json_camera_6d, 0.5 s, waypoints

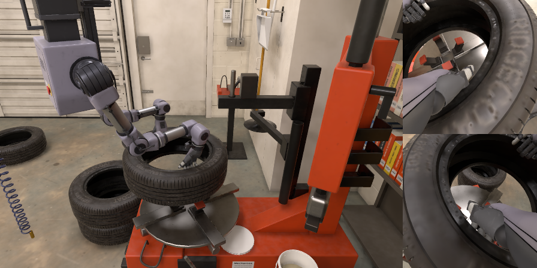R -43 201 1375, 17 99 -2, -57 11 81, 0, tips 54 100 77, 24 74 102, 5 69 102, -13 68 100, -33 70 87. L -294 29 1698, -41 61 68, -43 -79 45, 0, tips 60 -99 78, 23 -71 100, 5 -67 99, -13 -64 97, -33 -70 90. Base. Camera 1732, 1 -89 -46
{"right": {"position": [-0.043, 0.201, 1.375], "rotation": [-0.803, 0.125, -0.582, -0.571, 0.115, 0.813], "gripper": 0.000, "thumb": [0.054, 0.100, 0.077], "index": [0.024, 0.074, 0.102], "middle": [0.005, 0.069, 0.102], "ring": [-0.013, 0.068, 0.100], "little": [-0.033, 0.070, 0.087]}, "left": {"position": [-0.294, 0.029, 1.698], "rotation": [-0.807, 0.111, -0.580, -0.429, -0.786, 0.446], "gripper": 0.000, "thumb": [0.060, -0.099, 0.078], "index": [0.023, -0.071, 0.100], "middle": [0.005, -0.067, 0.099], "ring": [-0.013, -0.064, 0.097], "little": [-0.033, -0.070, 0.090]}, "base": [0.000, 0.000, 0.000]}

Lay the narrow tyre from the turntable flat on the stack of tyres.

{"right": {"position": [-0.034, 0.186, 1.372], "rotation": [-0.819, 0.148, -0.555, -0.550, 0.077, 0.832], "gripper": 0.000, "thumb": [0.055, 0.100, 0.078], "index": [0.023, 0.067, 0.097], "middle": [0.005, 0.063, 0.098], "ring": [-0.013, 0.062, 0.095], "little": [-0.032, 0.064, 0.084]}, "left": {"position": [-0.291, 0.011, 1.701], "rotation": [-0.815, 0.149, -0.560, -0.455, -0.763, 0.459], "gripper": 0.000, "thumb": [0.064, -0.096, 0.079], "index": [0.023, -0.065, 0.096], "middle": [0.005, -0.063, 0.095], "ring": [-0.013, -0.060, 0.094], "little": [-0.032, -0.065, 0.087]}, "base": [-0.002, 0.123, 0.279]}
